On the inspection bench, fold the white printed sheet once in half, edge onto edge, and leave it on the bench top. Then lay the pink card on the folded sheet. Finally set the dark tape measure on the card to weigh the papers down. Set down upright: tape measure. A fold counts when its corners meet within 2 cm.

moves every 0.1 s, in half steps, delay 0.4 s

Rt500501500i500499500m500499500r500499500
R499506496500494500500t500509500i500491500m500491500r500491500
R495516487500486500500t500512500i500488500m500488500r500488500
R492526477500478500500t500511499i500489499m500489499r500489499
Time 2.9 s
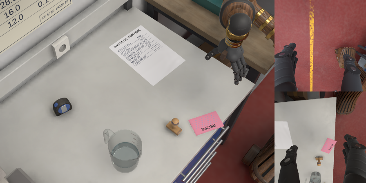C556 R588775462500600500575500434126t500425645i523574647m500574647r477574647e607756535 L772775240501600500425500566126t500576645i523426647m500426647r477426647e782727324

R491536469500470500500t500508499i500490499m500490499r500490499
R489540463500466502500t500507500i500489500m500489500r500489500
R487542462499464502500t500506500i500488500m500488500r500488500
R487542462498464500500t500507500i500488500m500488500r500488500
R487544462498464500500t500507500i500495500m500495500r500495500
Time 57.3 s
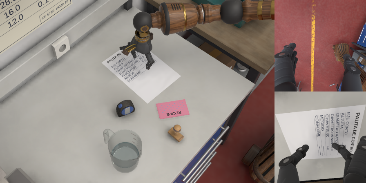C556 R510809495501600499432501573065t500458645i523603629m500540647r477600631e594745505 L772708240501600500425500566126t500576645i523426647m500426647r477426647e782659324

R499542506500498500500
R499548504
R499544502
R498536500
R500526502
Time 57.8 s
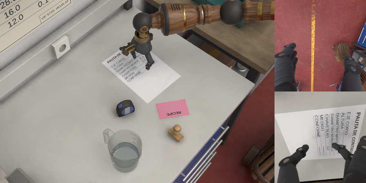C556 R509811495501600499432501573065t500458645i523603629m500540647r477600631e594745504 L772708240501600500425500566126t500576645i523426647m500426647r477426647e782659324

R502512501
R502506501
hold
hold
Rt500504500m500496501r500502498
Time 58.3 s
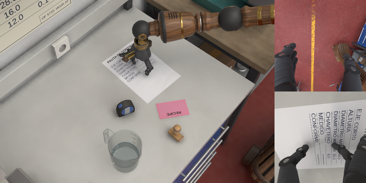C556 R509822496500600499431501572064t500458645i523603629m500540646r477600631e593747498 L772708240501600500425500566126t500576645i523426647m500426647r477426647e782659324

Rt500505500m500495501
hold
Rt500501500m500498500
Rt500504499i500498501m500492499r500502498
Rt500508499i500495504m500486498r500499501
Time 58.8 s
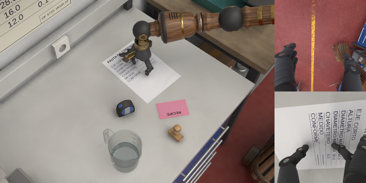C556 R509822496500600499431501572063t500458645i523603629m500540646r477600631e593747498 L772708240501600500425500566126t500576645i523426647m500426647r477426647e782659324

Rt500512498i500494505m500481497r500496504
Rt500512498i500494505m500484497r500494505
Rt500509499i500494505m500491499r500493505
Rt500506500i500494505m500497501r500494504
Ri500493505m500501502r500497502
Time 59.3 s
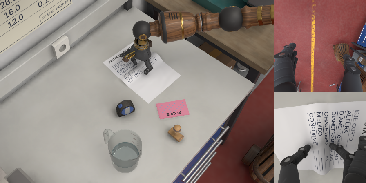C556 R509822496500600499431501572043t500467644i523599632m500527645r477598634e593747498 L772708240501600500425500566126t500576645i523426647m500426647r477426647e782659324

Ri500496502r500498501
Rt500501501i500501499
Rt500501501i500502498r500501499
Rt500505499m500496499
R500500500t500509498i500497502m500490497r500499501
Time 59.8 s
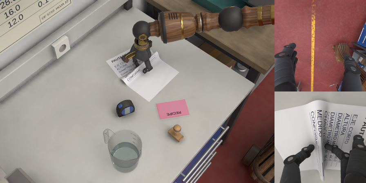C556 R509822496501600499431502572027t500475644i523591639m500519645r477590639e593747498 L772708240501600500425500566126t500576645i523426647m500426647r477426647e782659324

R498498500t500510497i500493504m500487496r500495503
R499496502t500509498r500494504
R500496502t500507498i500493504m500493498r500495503
R502494500t500506499i500493504m500495499r500495502
R502494500i500494503m500495500
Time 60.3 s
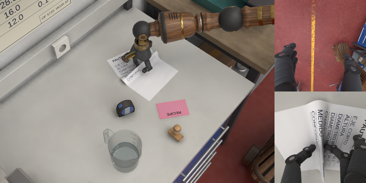C556 R509822496501600499431501572013t500481643i523589639m500512643r477589640e593747498 L772708240501600500425500566126t500576645i523426647m500426647r477426647e782659324

R500496502t500504500i500495502m500496500r500497502
R500494500t500504500m500496500r500496502
R500492500t500506499m500495498
R500492500m500494498r500498501
R500490500t500506498r500498500
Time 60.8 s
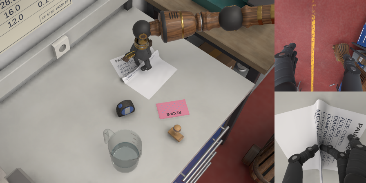C556 R509821496501600499431501572000t500488642i523579645m500505642r477582643e593747499 L772708240501600500425500566126t500576645i523426647m500426647r477426647e782659324

R500474500503500503500t500506498m500493497r500499500
R500456500505500505500t500507498
R500442502508500508500m500492497
R500434502511500512500
R499432504516500515500
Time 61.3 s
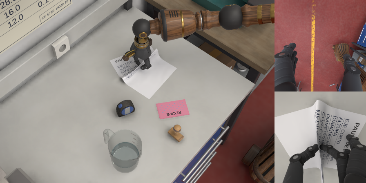C556 R509818496500600499431501572000t500489643i523578645m500506643r477578645e593747500 L772708240501600500425500566126t500576645i523426647m500426647r477426647e782659324

R496434507521500520500t500507497m500491496
R492438508524500523500
R490440509526500523500
R492446510524500523500
R492452510522500522500
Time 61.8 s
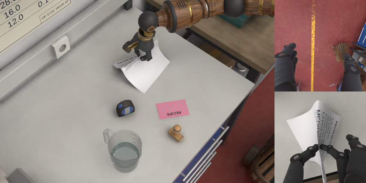C556 R508802497489599511432484571000t500489643i523578645m500506643r477577645e597743513 L772708240501600500425500566126t500576645i523426647m500426647r477426647e782659324

R494462508516500517500
R495474505511500510500
R497486503507500504500
hold
hold
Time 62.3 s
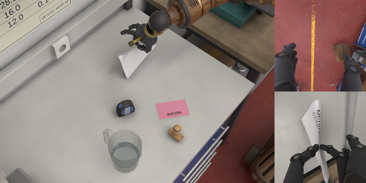C556 R506786500467588533439453564000t500489643i523578645m500506644r477577645e599734523 L772708240501600500425500566126t500576645i523426647m500426647r477426647e782659324

hold
hold
hold
hold
hold
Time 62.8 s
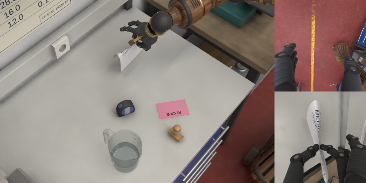C556 R505784500465587536440450563000t500489643i523578645m500506644r477577645e599734523 L771708240501600500425500566126t500576645i523426647m500426647r477426647e782659324

hold
R507522496503500505500
R512546491506500509500
R513558487506500507500
R515558484505500503500
R518558481500500498500
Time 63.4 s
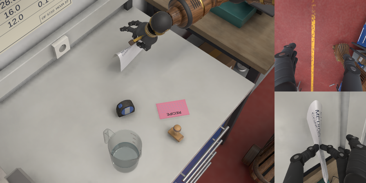C556 R505784500466587536440450563000t500489643i523578645m500506644r477577645e599734523 L772708240501600500425500566126t500576645i523426647m500426647r477426647e782659324

R520556479495500495500
R520554481492500494500
R520552481489500490500
R520548479489500488500
R520544479489500488500
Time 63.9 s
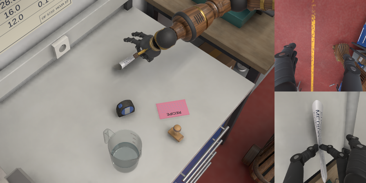C556 R509799496462584539442446561000t500489643i523578645m500506644r477577645e602744521 L771708240501600500425500566126t500576645i523426647m500426647r477426647e782659324

R520540481489500490500
R517532484490500492500
R510520491
R501504498498500499500
R500498500
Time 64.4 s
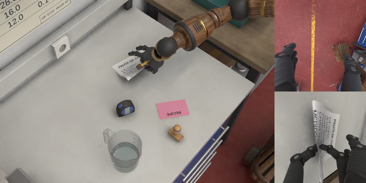C556 R515814490471591530437458566000t500489643i523578645m500506644r477577645e605753517 L771708240501600500425500566126t500576645i523426647m500426647r477426647e782659324

hold
Rm500491496
R503498497495500495500t500499499i500507497m500500499r500507497
R508496492489500488500t500485502i500517491m500516503r500517491
R511492487484500485500t500475502i500519489m500528503r500522486
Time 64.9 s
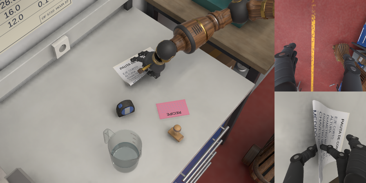C556 R517818488474593527436462567000t500489643i523578645m500506644r477577645e605754516 L772708240501600500425500566126t500576645i523426647m500426647r477426647e782659324

R517492484479500482500t500476502i500515490m500527503r500518487
R520494481478500478500i500510492
R522492478478500478500i500507494
R522494478479500480500i500504496
R518494481479500480500
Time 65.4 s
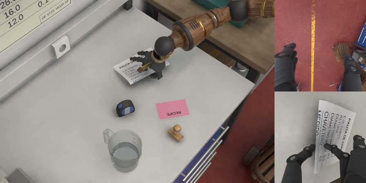C556 R520817485484597516433477571039t500471645i523596635m500528647r477598633e604751517 L772708240501600500425500566126t500576645i523426647m500426647r477426647e782659324

R514502489482500484500
R506508492487500487500
R503516495492500492500
R502522500
R500522502
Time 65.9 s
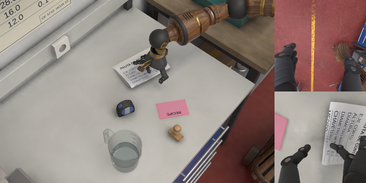C556 R525816480502600497431504572054t500463645i523602629m500535647r477602629e602749516 L772708240501600500425500566126t500576645i523426647m500426647r477426647e782659324

R500520500
R502512500
R502504500
R500492502
R500476502
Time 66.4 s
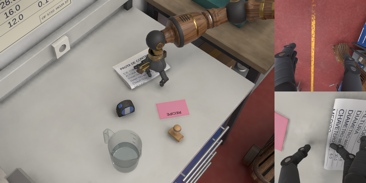C556 R525821479506600493431509572054t500463645i523602629m500535647r477602629e602752513 L771708240501600500425500566126t500576645i523426647m500426647r477426647e782659324

R499456502
R500448500
R502466500
R502488500
hold
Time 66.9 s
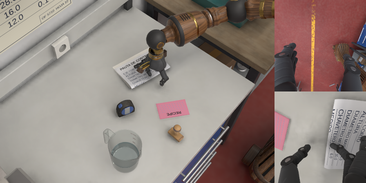C556 R525816479506600493431509572055t500463645i523602629m500536647r477602629e601749515 L771708240501600500425500566126t500576645i523426647m500426647r477426647e782659324

hold
hold
hold
Rt500498500m500502500
Rt500488503m500511503
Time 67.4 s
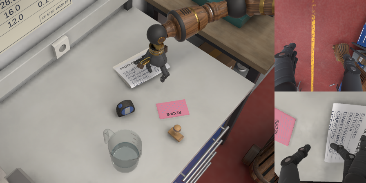C556 R525812479506600493431509572055t500463645i523602629m500536647r477602629e601747516 L771708240501600500425500566126t500576645i523426647m500426647r477426647e782659324

Rt500477503m500525502
Rt500467500m500531500
Rt500472497m500527497
Rt500481497
hold
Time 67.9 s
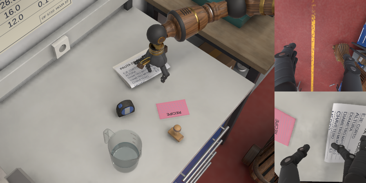C556 R526812479506600493431509572066t500458647i523602629m500542649r477602629e601747516 L772708240501600500425500566126t500576645i523426647m500426647r477426647e782659324

Rt500494498
Rt500497499
R506500490500504500500t500507499m500491500
R514500472502514501500t500511500m500488500
R525498449502524501500t500511500m500488500
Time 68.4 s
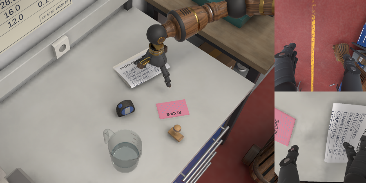C556 R525812479506600493431509572126t500426646i523602629m500573647r477602629e601747516 L772708240501600500425500566126t500576645i523426647m500426647r477426647e782659324

R533496432504532501500t500509500m500489500
R539496421505536503500t500508500m500489500
R540498417503540503500t500507499m500488500
R538498419502540501500t500506499m500489500
R537498423504536501500t500507499m500495500
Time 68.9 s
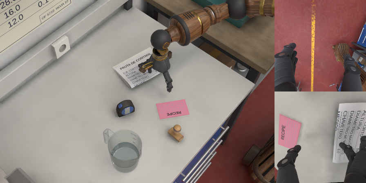C556 R529812471504600494441507581107t500436646i523602629m500561647r477602629e602749516 L771708240501600500425500566126t500576645i523426647m500426647r477426647e782659324

R530498435504530501500t500507500m500495500
R522500454502522501500t500509500
R514500474500514500500t500499500m500496500
R506498490t500508500i500497503m500483498r500497503
Rt500503500i500500501m500500499r500501500
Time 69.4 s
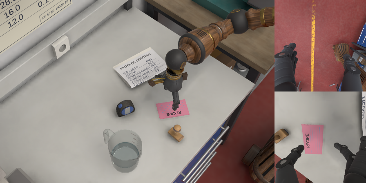C556 R540811449500600498473502596083t500446645i523602629m500547647r477602629e605760507 L772708240501600500425500566126t500576645i523426647m500426647r477426647e782659324

R500500502t500505500m500504500
Rt500503500m500500501r500500499
Rt500512499i500497503m500484498r500497502
R500502500t500501500i500501499m500499500r500501499
R500520502i500502498m500508500r500502498
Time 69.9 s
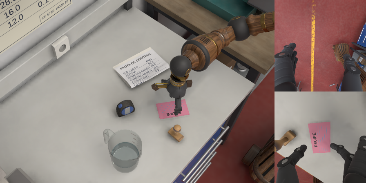C556 R542811444500600498482502598070t500453645i523602630m500540646r477602630e606764502 L772708240501600500425500566126t500576645i523426647m500426647r477426647e782659324

R500538502t500496500r500503498
R500540500r500504496
R500534500
R500528500r500504497
R502524500
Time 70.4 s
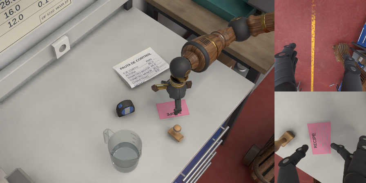C556 R542814444500600498482502598065t500456645i523601630m500540646r477598633e606765502 L772708240501600500425500566126t500576645i523426647m500426647r477426647e782659324

R502514501
hold
hold
hold
R500508500t500503496m500496495
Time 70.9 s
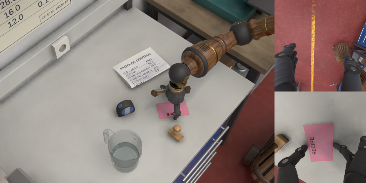C556 R542822444500600499481501598071t500455645i523602629m500544646r477603629e608768499 L772708240501600500425500566126t500576645i523426647m500426647r477426647e782659324

R500512500t500505493m500495493
R500512500m500494493
R500510502t500506493m500496494
Rt500505496m500499500
R500504502t500504501i500498502m500494500r500497502
Rt500503501i500494505m500493499r500494505
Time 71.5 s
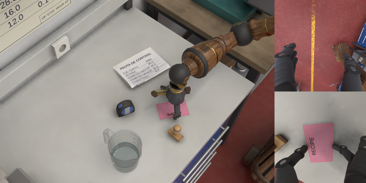C556 R542823444500600498481502598065t500457641i523602629m500539640r477603629e609769499 L772708240501600500425500566126t500576645i523426647m500426647r477426647e782659324

Rm500493499r500494505
Rt500503500i500494505m500493498r500494505
Rt500504500i500494505r500494505
Rt500504499i500494505m500493497r500493505
R500502502r500493504
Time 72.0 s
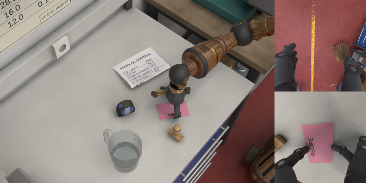C556 R542824444500600498481502598058t500461637i523598633m500536638r477598633e609769499 L772708240501600500425500566126t500576645i523426647m500426647r477426647e782659324

R500494502
R500484500t500505499r500494503
R500478500m500493498r500494504
R500474500
R500468500
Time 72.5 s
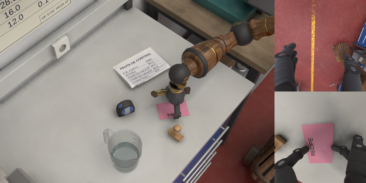C556 R542824444500600498481502598058t500460637i523592638m500536636r477589639e609769499 L772708240501600500425500566126t500576645i523426647m500426647r477426647e782659324

R500466500
R500478502
hold
hold
hold
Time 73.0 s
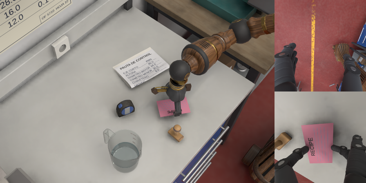C556 R542817444500600498481502598058t500460637i523591639m500536636r477583643e607767501 L772708240501600500425500566126t500576645i523426647m500426647r477426647e782659324

hold
R487498522500494500500i500501499r500501499
R472498548500488500500
R461496571500486500500
R454496583500482500500i500499501
R448494591500480500500i500497502
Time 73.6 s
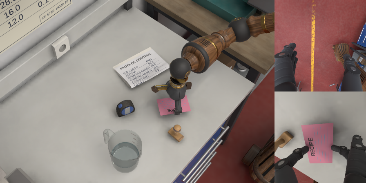C556 R541815446500600498480502598058t500460637i523591639m500536636r477583643e606764502 L772708239501600500425500566126t500576645i523426647m500426647r477426647e782659324

R448494591500480500500i500498501m500494498r500501499
R449494590500482502500i500501499
R449496590500482502500t500505499i500500499
R448496593500480500500i500498501r500501499
R448496591500480500500t500504499m500494499r500502499
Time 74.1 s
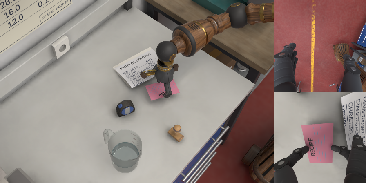C556 R528814468501600498463502593058t500460637i523589640m500536636r477584642e602753512 L772708240501600500425500566126t500576645i523426647m500426647r477426647e782659324

R450498584500482502500i500497501
R458504574502484501500i500499501r500502499
R472518548502488501500r500502499
R489532521i500501499
R497536507i500501499m500494499
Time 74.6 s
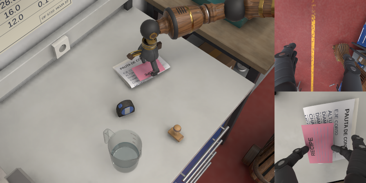C556 R515813491501600498449503586058t500460637i523588640m500536636r477585641e599747512 L772708240501600500425500566126t500576645i523426647m500426647r477426647e782659324

R500532500
R500518498r500501500
hold
R500500500
hold
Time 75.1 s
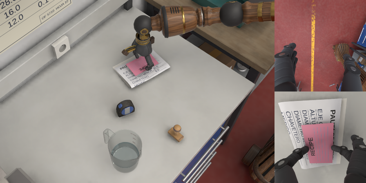C556 R511820500501600498443502582058t500460637i523588640m500536636r477587640e595747504 L772708240501600500425500566126t500576645i523426647m500426647r477426647e782659324

hold
R500496500t500501501i500503498m500498502r500503498
R500494500t500497505i500509494m500505507r500509493
R500492500t500491507i500513490m500507508r500512491
R500492500i500511491m500511508r500511491
R500488500
R500486500i500503498
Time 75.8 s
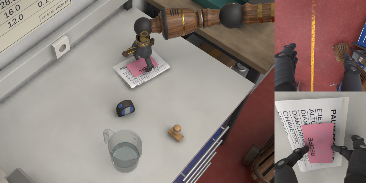C556 R510821500500600499443501582058t500460637i523589639m500536636r477589640e595747503 L772708240501600500425500566126t500576645i523426647m500426647r477426647e782659324

R500474502i500501500
R500462502t500500501i500501500
R500462502
R502468500
R502480500
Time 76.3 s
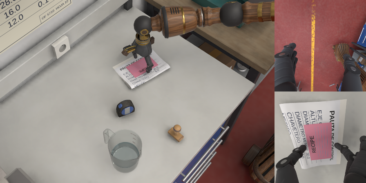C556 R510819500500600499443501582079t500451644i523602629m500548646r477602630e595747504 L772708240501600500425500566126t500576645i523426647m500426647r477426647e782659324

R500492500
hold
hold
hold
hold
